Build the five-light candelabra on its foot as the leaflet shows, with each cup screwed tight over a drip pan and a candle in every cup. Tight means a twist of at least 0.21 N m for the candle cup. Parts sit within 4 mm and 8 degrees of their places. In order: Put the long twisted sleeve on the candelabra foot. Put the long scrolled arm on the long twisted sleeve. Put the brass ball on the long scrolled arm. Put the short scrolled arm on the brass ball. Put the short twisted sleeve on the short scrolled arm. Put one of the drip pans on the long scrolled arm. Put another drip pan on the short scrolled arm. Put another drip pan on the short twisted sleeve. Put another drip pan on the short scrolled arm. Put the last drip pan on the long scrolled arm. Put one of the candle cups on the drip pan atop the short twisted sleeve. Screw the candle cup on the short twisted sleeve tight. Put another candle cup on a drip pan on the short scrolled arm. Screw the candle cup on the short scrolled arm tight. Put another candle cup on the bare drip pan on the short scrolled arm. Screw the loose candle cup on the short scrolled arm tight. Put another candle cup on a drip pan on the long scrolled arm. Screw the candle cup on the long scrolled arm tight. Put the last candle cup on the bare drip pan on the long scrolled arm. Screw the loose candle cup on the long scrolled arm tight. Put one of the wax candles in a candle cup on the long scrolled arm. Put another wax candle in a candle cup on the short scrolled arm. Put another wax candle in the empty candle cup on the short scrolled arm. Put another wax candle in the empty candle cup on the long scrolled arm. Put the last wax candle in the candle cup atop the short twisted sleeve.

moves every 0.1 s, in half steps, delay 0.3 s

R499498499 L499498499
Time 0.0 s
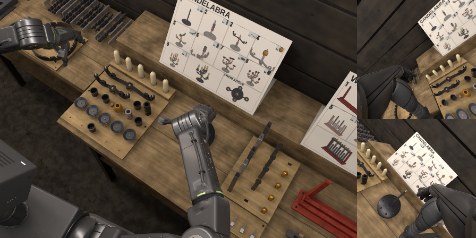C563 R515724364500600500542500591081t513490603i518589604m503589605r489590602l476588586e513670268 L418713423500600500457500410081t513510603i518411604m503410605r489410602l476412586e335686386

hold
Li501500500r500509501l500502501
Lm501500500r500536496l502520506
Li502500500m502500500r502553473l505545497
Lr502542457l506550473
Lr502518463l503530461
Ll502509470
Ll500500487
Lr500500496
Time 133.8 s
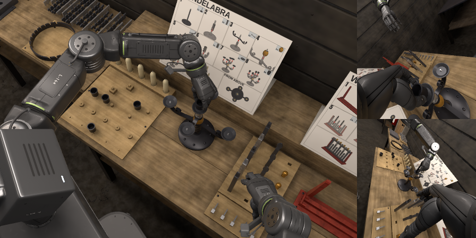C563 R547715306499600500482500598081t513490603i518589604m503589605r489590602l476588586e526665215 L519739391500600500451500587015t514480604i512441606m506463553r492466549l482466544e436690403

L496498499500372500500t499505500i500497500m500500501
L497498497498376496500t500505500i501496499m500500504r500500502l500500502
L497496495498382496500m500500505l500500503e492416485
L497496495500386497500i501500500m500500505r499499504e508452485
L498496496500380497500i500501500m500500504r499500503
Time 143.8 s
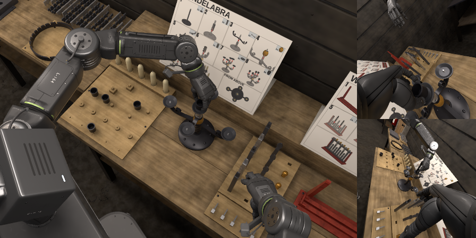C563 R547715306500600500482500598081t513490603i518589604m503589605r489590602l476588586e526665214 L519739392498600501424498565017t511480604i519438606m506462553r492466547l482466543e429685406

L497498495498388496500t500502500i499499500m500500502r500500501l501500501e509444484
L498498496500382497500t501503500i496499500m500501505r500500503l501502502e525476484
L499496499503372497500t501503500i496500500m500502506r500501503l500501504
L501496501503366497500i495500500m500501506r500501505l500501503
L503496500503364497500t500497500i495501499m499500505r500500506l500500505e589476448
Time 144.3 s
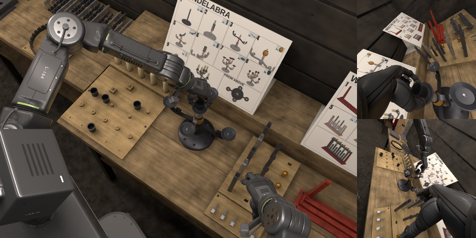C563 R547715306499600500482500598081t513490603i518589604m503589605r489590602l476588586e526665215 L518740391498600499405498470021t512483604i518437606m506463556r492466549l482467545e426671404

L501498499503362500500t501495500i497504499e603466429
L499496499504374501500i499505500e604454413
L497496497506414500500t500496500
L497494497504468498500t500502500i500504500
L497496500503538500500t501494499i501507498r500500499e481486507
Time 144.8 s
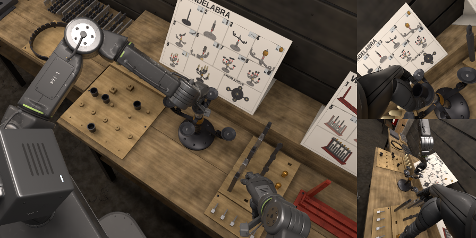C563 R547715306500600500482500598081t513490603i518589604m503589605r489590602l476588586e526664215 L519740391500600498465498406017t512481604i513440605m505464562r492466556l482467550e444666393

L495498503500592500500t502482495i502519494m500500498r500500498l500500498e439504545
L493500502500624500500t503471489i504528488m501500497r500500497l501500498
L496498499499634499500t502470488i504528488l501500498e404540572
L496498499499638499500t501470488i504529487m500500497r500500498l501500498
L496498499499636499500i503530487r500500498
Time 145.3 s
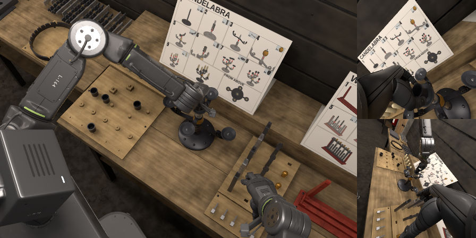C563 R547715306500600500482499598081t513490603i518589604m503589605r489590602l476588586e526665215 L519739391499600499433499425013t514478604i514443605m505464559r492466553l482467548e439664395

L496498502500630497500m500500497r500500498l500500498
L496498502501622496500t504473489i502529488r500500498l500500498
L497498503498620496500t505474490i503528489m500500497r500500498
L497500503497624497500t505475491i502526490r500500498l500500498e519590509
L497500503497632497500t504476491m500499498r500500498l500499498
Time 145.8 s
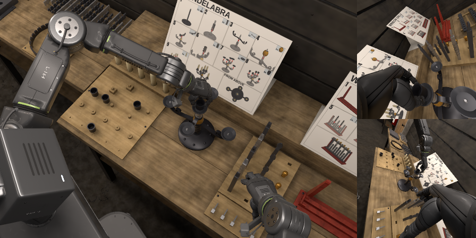C563 R547715306499600500482499598081t513490603i518589604m503589605r489590602l476588586e526665214 L519739391498600500400498505012t511477604i515442605m505464556r492466551l482467546e425673405

L497500500496636496500t500479493i504523492
L496498499494608498500t500490497i500512497l501500500e575542467
L494498498t500501500i499500500m500501501r500500501l500501501
L496498499499492499500i499499500
L496498499500430500500t500501500i499499500
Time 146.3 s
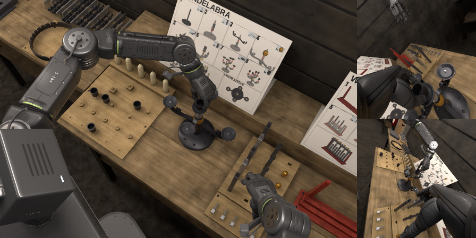C563 R547716306500600500482499598081t513490603i518589604m503589605r489590602l476588586e526665215 L519739392500600500449500586013t515478604i514441605m505463553r492466548l483466544e435689404

L494500500500390500500t500501500i499499500e431456527
L494498498500374500500t500503500i499498500
L496498496500374497500t499506500i500496499m500500503r500500502l500500501e466400496
L497498495498384496500i500496499m500500505l500499503
L497498495498390496500t498503500i500498500m500500505r500499504l500500503e509428478
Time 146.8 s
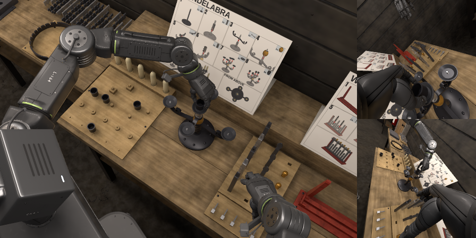C563 R546715306500600500482500598081t513490603i518589604m503589605r489590602l476588586e526664214 L518740392498600501414498551017t515480604i512437606m505464554r492466549l482467544e427683407

L497496497499386499500i500501500m500499505r500500503e522474485
L500496500500374497500r500500503l500500501
L501496501503366497500l500500502
L501496501503362497500t500498500i500501500r499500502e584490457
L501496499504362498500t500495500i500504500e597482439
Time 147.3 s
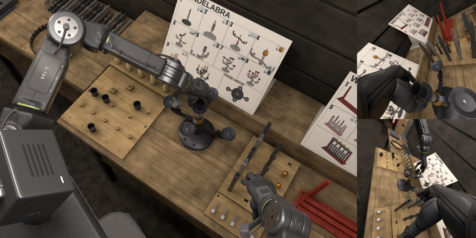C563 R547715306500600500482500598081t513490603i518589604m503589605r489590602l476588586e526665215 L518740391499600498411498455023t513485604i512436605m505463562r492466554l482467548e428670403

L500496497504368501500e604466419
L497496497504404501500t500496500i500504500e579468429
Lt500501500i500504500
Lt500501500i500502500
Lt501490498i502510498m500500499r500500499l501500500
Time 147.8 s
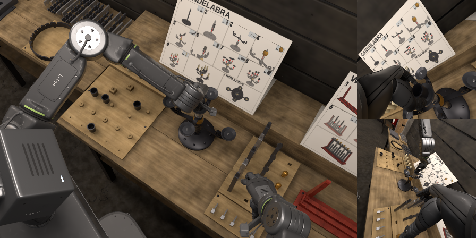C563 R547715306499600500482500598081t513490603i518589604m503589605r489590602l476588586e526664215 L519739391501600499480499402017t512481604i512440605m505463562r491466556l482467550e446664391

Lt502477493i503521493m500500497r500500497l501500498
L499500499500504500500t503473491i504524491
L499500499500540500500i504524491m500500497l501500498
L499500499500586500500t503471489i503527489m500500497r500500498l501500498
L500500500500620500500t507470488i498529487r500500498e416518565
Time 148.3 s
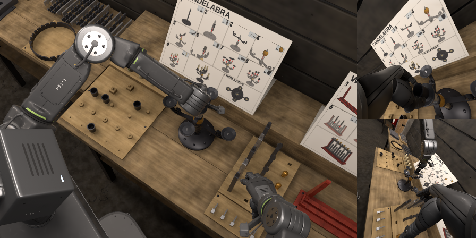C563 R547715306500600500482500598081t513490603i518589604m503589605r489590602l476588586e526665215 L518739391500600500483500401013t512479604i514443605m506463559r491466553l482467548e448664389

L499498499500634500500t512471488m500500497r500500498l500500498
L496498499499638499500t513471488r500500498l500500498
L494500498499638499500t512471488i502527488m500500498r500500498e421548553
L497500497497632497500t508474490i502525490m500500498r500499498l500499498
L497500497498622496500t505477491i504524491m500499498r500499498
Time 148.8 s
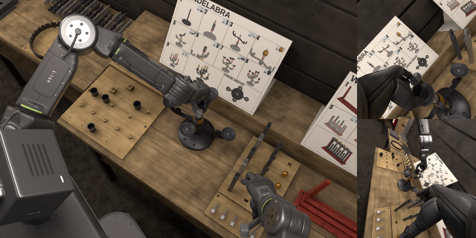C563 R546715306499600500482500598081t513490603i518589604m503589605r489590602l476588586e526665215 L518739391498600500411498454012t512477604i514442605m506463555r492467550l482467545e432667400

L500500497498620496500t502479493i504523492e490574520
L498500496497624497500t501480493i503523492r500499499l500499499
L497500495497630497500t503476491i502528489r500499499
L497500495496634499500t502477491i504526490e574572477
L496500496494616498500t501487496i502515496
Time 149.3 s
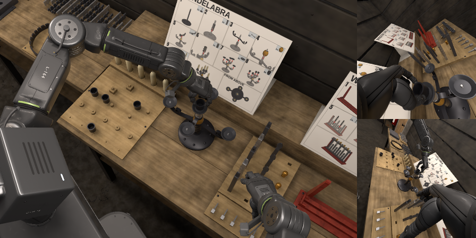C563 R547715306500600500482500598081t513490603i518589604m503589605r489590602l476588586e526664214 L519739392498600501407498536013t515477604i513441605m506462553r492466548l482466543e426680407

L494500495496570499500t500499500i501501500
L494502495499508499500t499501500i500499500r500501501
L493502496501442501500t500501500i500499500e458478517
L493500499501396501500t500501500i500498500e435456525
L494498500500376500500t501502500i500498500
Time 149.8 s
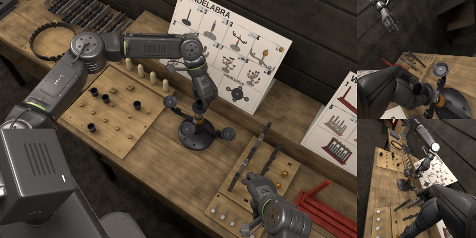C563 R547715306499600500482500598081t513490603i518589604m503589605r489590602l476588586e526664214 L519740392500600500449500586016t515479604i512440605m506462553r492465548l482465543e436690403

L497496497498374496500t499505500i500496500m500501503r500500502l500501503e460414502
L498496496498380496500i501496500m500501506r500500503
L497498495498386496500t498503500i501498500m500502506r500501503l500501505e503436484
L497498497500384497500t498502500i500501500m500500505r500500504e518474486
L499496499500374497500i500502500m500500504
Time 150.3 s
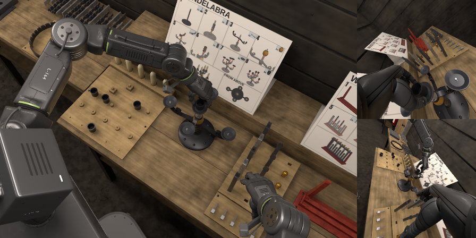C563 R546715306500600500482500598081t513490603i518589604m503589605r489590602l476588586e526664215 L518740392498600501402498519022t515483604i512435605m506463556r492466550l482466545e426675406

L501494501503366497500r500499503l500500501
L501494501504364496500t500499500i500501500r500500502l501501502e584480454
L500496500504364498500t500496500i500505500e598472437
L500496500504366498500e607456416
L499494499504400501500t500496500i500505500e586458421
